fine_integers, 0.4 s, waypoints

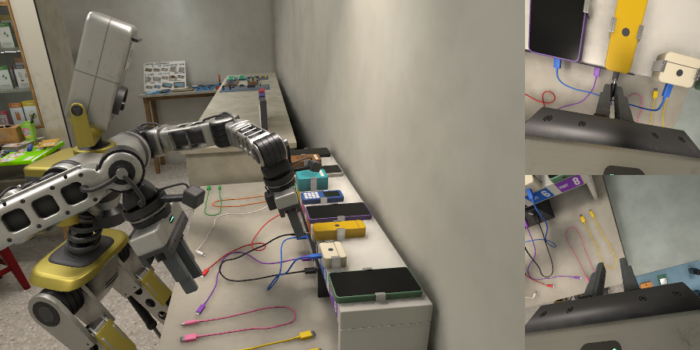R 437 -343 235, 36 7 -93, 20 -98 0, 27. L 567 -38 158, 27 8 -96, 27 -96 0, 9. Base. Camera 687 -812 610, -23 90 -37, 97 23 -6
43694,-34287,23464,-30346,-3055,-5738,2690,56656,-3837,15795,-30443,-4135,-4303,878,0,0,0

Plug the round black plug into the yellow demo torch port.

43693,-34285,23463,-30345,-3054,-5738,2690,57168,-3539,15854,-30444,-4131,-4304,0,2,6,4
